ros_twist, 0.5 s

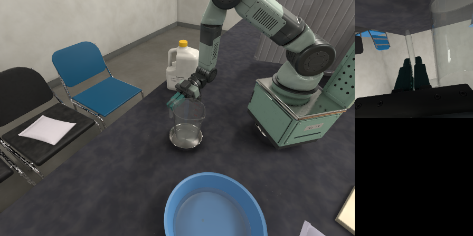R 483 -103 181, 82 48 -32, -50 86 1, 9. Camera 593 458 651, -17 -71 -69, -97 23 0

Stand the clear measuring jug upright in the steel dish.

twist: {linear: {x: -0.008, y: -0.051, z: -0.047}, angular: {x: 0.00, y: 0.00, z: 0.01}}
gripper: {position: 0.000}
